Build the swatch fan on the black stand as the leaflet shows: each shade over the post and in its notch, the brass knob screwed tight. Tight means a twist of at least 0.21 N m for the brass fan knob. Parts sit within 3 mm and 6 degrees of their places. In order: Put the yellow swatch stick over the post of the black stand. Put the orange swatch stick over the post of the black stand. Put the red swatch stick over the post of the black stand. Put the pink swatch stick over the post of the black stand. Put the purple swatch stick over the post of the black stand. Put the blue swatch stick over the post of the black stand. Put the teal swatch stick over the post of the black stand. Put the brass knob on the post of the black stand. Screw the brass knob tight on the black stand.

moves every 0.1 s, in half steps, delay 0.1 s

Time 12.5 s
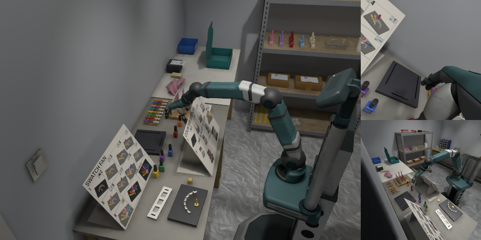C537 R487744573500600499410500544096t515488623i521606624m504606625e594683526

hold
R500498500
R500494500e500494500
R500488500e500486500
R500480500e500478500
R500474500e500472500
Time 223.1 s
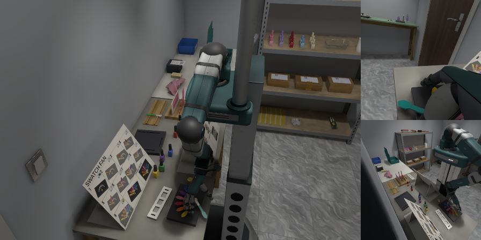C537 R515782462529589464422501437096t515488623i521605625m504606625e503666453

R510490481543444527500
R510492481543440525500
R510494481540438523500
R510496483539436520500
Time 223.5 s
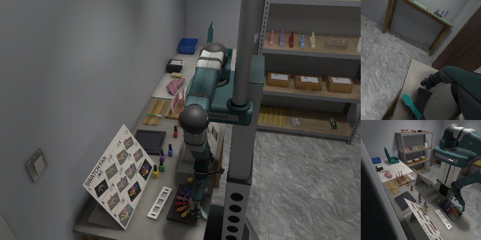C537 R517781459518598503453511412096t515488623i521605625m504606625e506649447

R511496485539436518500
R511496485538434514500
R513498487538434512500
R512500489535432508500
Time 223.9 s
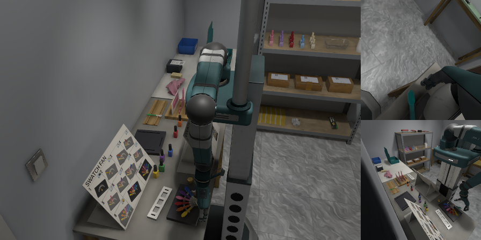C537 R518780458496594535496535406096t515488623i521605625m504606625e512637443

R511504493532434507500
R511508495530438503500
R510518498525448500500
R507528503520462499500
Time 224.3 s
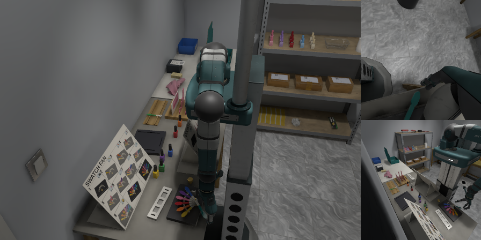C537 R519781457472583548536555425096t515488623i521605625m504606625e518633442

R500526508512478499500
R491514516504490499500
R484504520
R483502524
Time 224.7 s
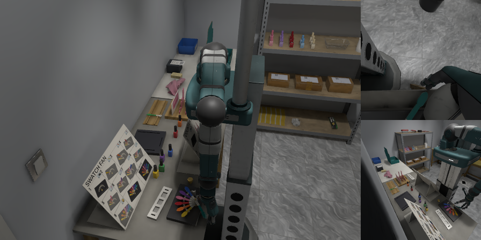C537 R518785459465580549547560435096t515488623i521605625m504606625e519638442

R488500519
R494496508
R498490500
R500484500
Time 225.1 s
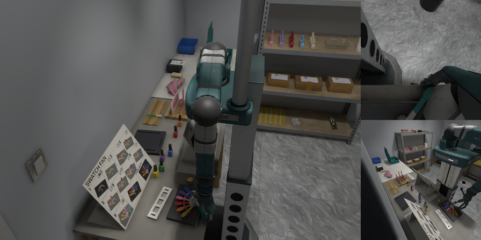C537 R516785462465580549546560435096t515488623i521605625m504606625e516638443

R501478498500502500500
R501474494500506500500
R498476490500518500500
R489482488500534500500
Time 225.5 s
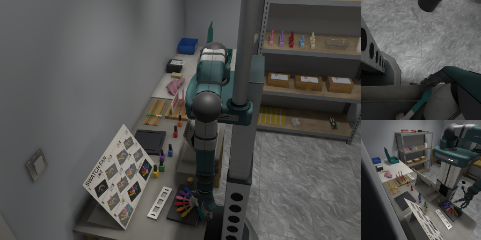C537 R516780461467580550544560433096t515488623i521605625m504606625e516634442

R478486487500552500500
R466484485500568500500
R461480491500578500500
R458480495500580500500
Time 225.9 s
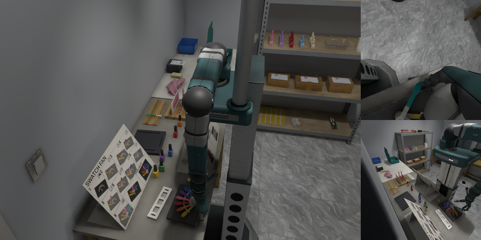C537 R511777459490580559513560421096t515488623i521605625m504606625e509630444

R459482501500580500500
R461490509500580500500
R462496515500580500500
R466498520500580500500
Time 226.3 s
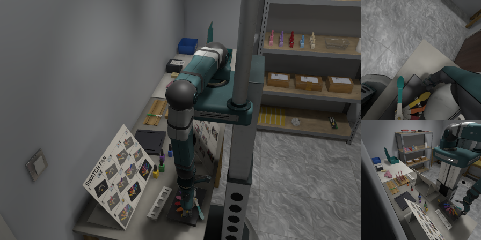C537 R504774459526580554466560428096t515488623i521605625m504606625e496626448

R469498526500580500500
R472500529500580500500
R477500534500580500500
R481500535500580500500
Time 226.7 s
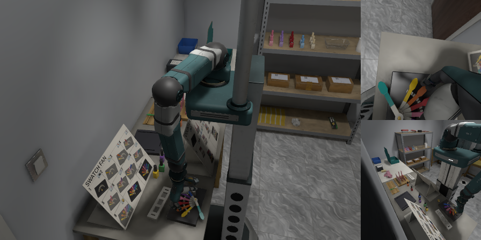C537 R499773464552580530431560461096t515488623i521605625m504606625e485626454

R488500538500580500500
R495500540500580500500
R501500541500580500500
R508500541500580500500
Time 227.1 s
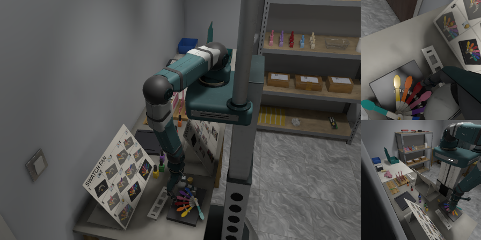C537 R497773471560580495421560507096t515488623i521605625m504606625e477628459

R513500540500580500500
R517500537500580500500
R522502534500580500500
R527502529502580500500
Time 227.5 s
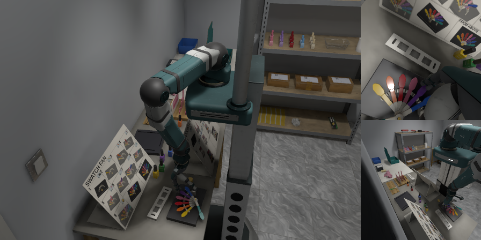C537 R499773478547580462438560551096t515488623i521605625m504606625e474631462

R530500522505576497500
R530502514511570495500
R525502509510558498500
R518502506504544501500
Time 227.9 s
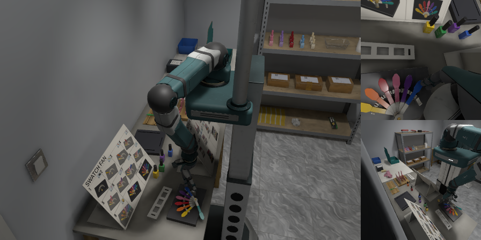C537 R504774481523582447475557578096t515488623i521605625m504606625e480635457

R512500506502526501500
R505500503500510500500
R500500500500502500500
R500500500
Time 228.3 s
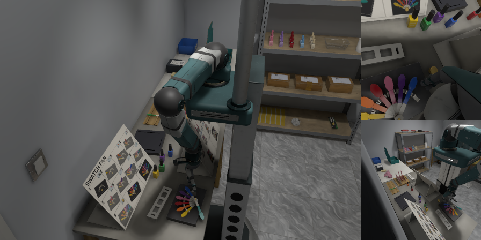C537 R506774482513582445488556582096t515488623i521605625m504606625e486636453

hold
hold
hold
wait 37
R492498508503492497500
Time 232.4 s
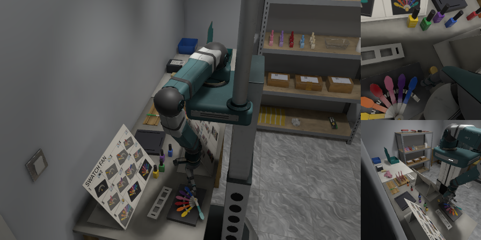C537 R506774482513583445488556582096t515488623i521605625m504606625e486636453

R481496515504480493500
R468494514499462494500
R461492509491446498500
R460494497486434503500
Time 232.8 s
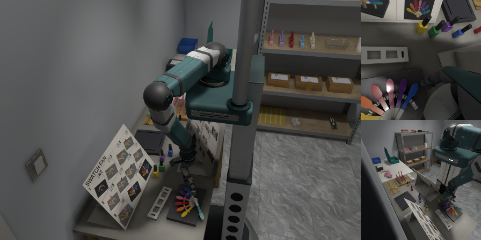C537 R502773485527582449473557578096t515488623i521605625m504606625e477634459

R461496484487428507500
R465498471491426506500
R468498460497424503500
R472500451498422500500
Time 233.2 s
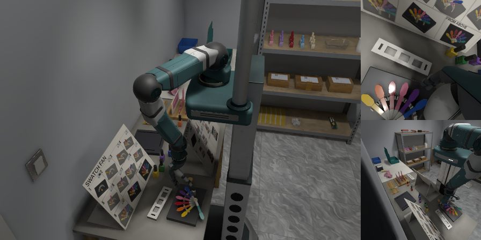C537 R494772481548580464437560549096t515488623i521605625m504606625e467631468

R480500449500422500500
R490498447500422500500
R496498446500422500500
R503500444500422500500
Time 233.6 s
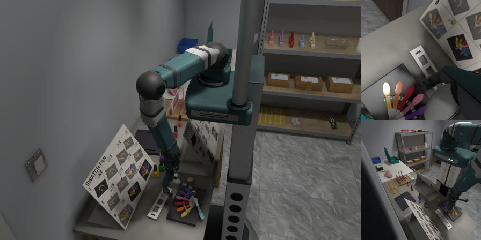C537 R491772471560580496420560505096t515488623i521605625m504606625e471626464

R512500446500422500500
R519500450500422500500
R526500455500424500500
R533500457500424500500
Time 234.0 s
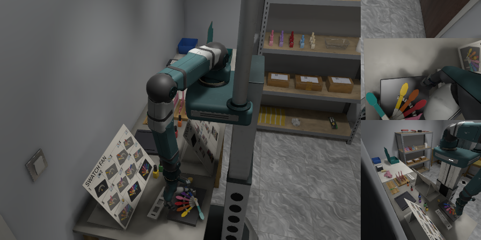C537 R494772461552580530431560460096t515488623i521605625m504606625e480625457

R540500460498422500500
R546502469500422500500
R548506477500424500500
R552516484500424500500
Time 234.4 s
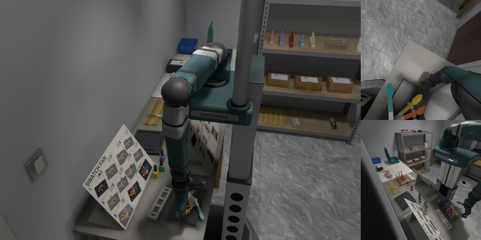C537 R502773454527580554464561429096t515488623i521605625m504606625e493625449

R553524490500424500500
R551532498500428500500
R545540506498434500500
R536546512498446500500
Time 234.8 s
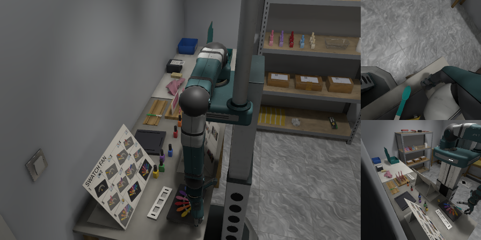C537 R511778453495580560507561421096t515488623i521605625m504606625e507630444

R524544517500460500500
R509528521500478500500
R495512524500492500500
R490504527
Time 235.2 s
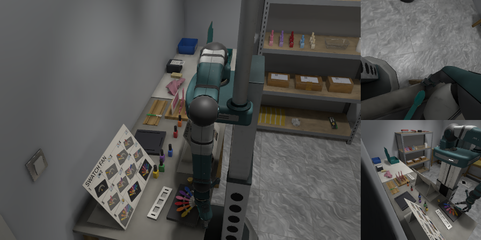C537 R515786456480580557527560425096t515488623i521605625m504606625e514638443

R492500527
R495496515
R499492506
R500486500
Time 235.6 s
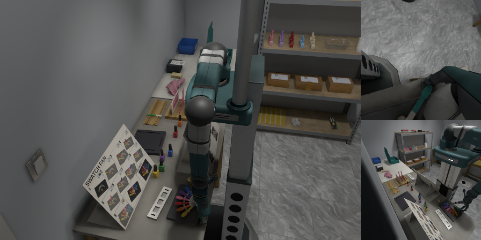C537 R513786460480580557527560425096t515488623i521605625m504606625e511639444

R500480498
R501474498
R501472496
R501482498
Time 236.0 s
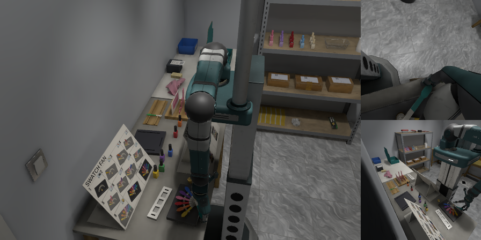C537 R514781460480580557527560425096t515488623i521605625m504607625e511635443

hold
R500498500
hold
hold
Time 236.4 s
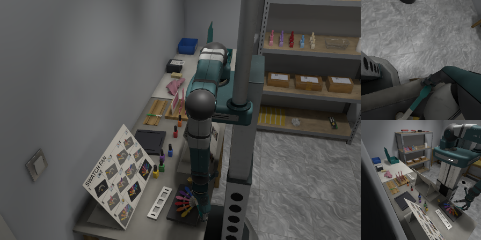C537 R514779460480580557527560425096t515488623i521605625m504607625e511632443

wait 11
R496498499500510500500
R489494496500522500500
R482490494500534500500
R478486495500544500500
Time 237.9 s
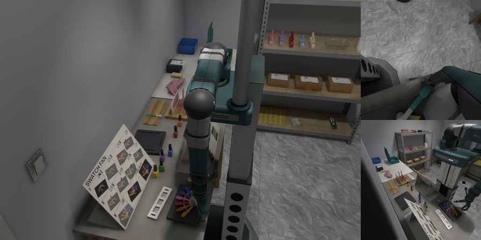C537 R513779459484580558521560423096t515488623i521605625m504607625e510632443

R472484496500554500500
R469482499500562500500
R466482504500568500500
R467484508500568500500
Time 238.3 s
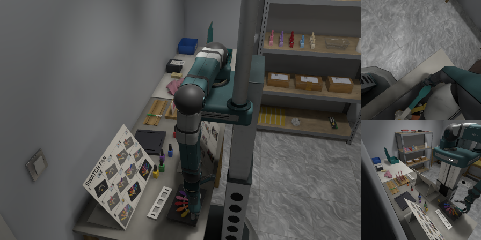C537 R508776458508580560490560421096t515488623i521605625m504607625e501628446

R468492514500568500500
R471498517500566500500
R472500521500566500500
R474500522500566500500
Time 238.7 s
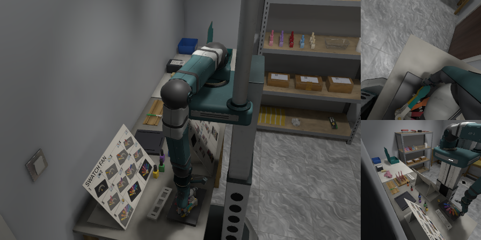C537 R502774461536580549452561436096t515488623i521605625m504607625e491626450

R479500525500568500500
R484500528500568500500
R486500530498568500500
R489500533500568500500
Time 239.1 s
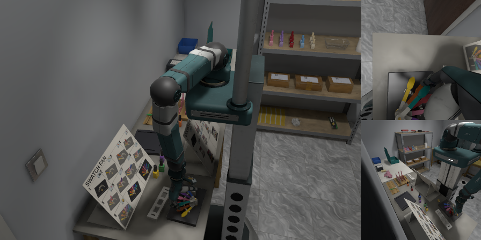C537 R498774465555580525427560467096t515488623i521605625m504607625e483627455

R494500534500566500500
R498500535500566500500
R504500536500568500500
R508500535500568500500
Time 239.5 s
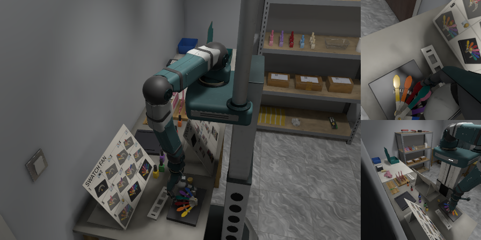C537 R497774471560580495420560507096t515488623i521605625m504607625e476628460

R512500532500568500500
R516500531500568500500
R519500528500568500500
R522500526500568500500
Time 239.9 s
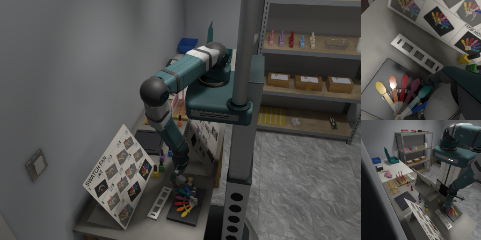C537 R499774477550580466434560545096t515488623i521605625m504607625e474631462

R526500523503568497500
R524500517509566496500
R523500511509558496500
R520502506508548498500
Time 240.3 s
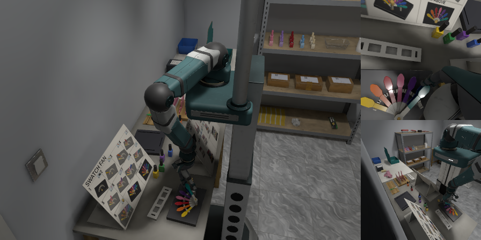C537 R503774481529581449465559573096t515488623i521605625m504607625e478634458

R515502505504534501500
R511500504500524502500
R507500503
R502500501
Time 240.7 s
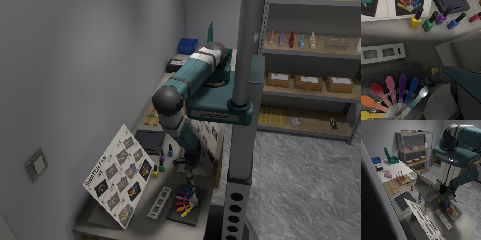C537 R506774482514582445487556581096t515488623i521605625m504607625e485636454

R500500500500500500500
hold
hold
hold
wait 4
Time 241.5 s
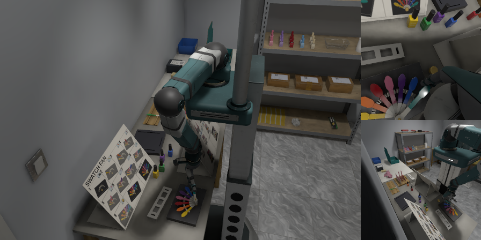C537 R506774482513582445488556582096t515488623i521605625m504607625e486636453

R500502502498502500500
R503506503497504503500
R503510505495504503500
R504512507493502504500
R502514508495500503500
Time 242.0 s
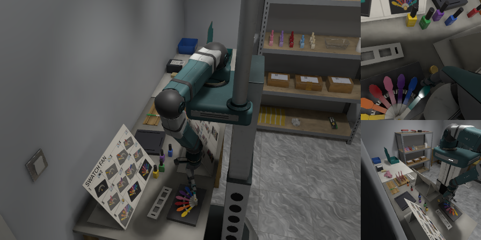C537 R506775482511581443489558581096t515488623i521605625m504607625e486638453

R499516506
R498510509
R497504513502500500500
R494500518505500497500
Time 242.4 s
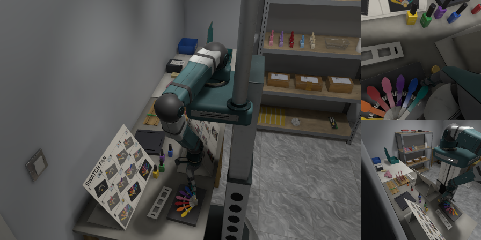C537 R506778484509580441488560579096t515488623i521605625m504607625e485643454

R492500520511500493500
R491492516514500489500
R492484510516500488500
R496472499514500491500
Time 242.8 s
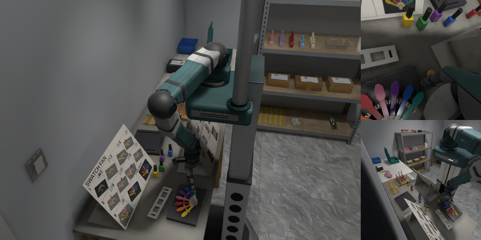C537 R505778488513583446491555583096t515488623i521605625m504607625e479640458

R501468487511500493500
R502478489
R501492496
hold
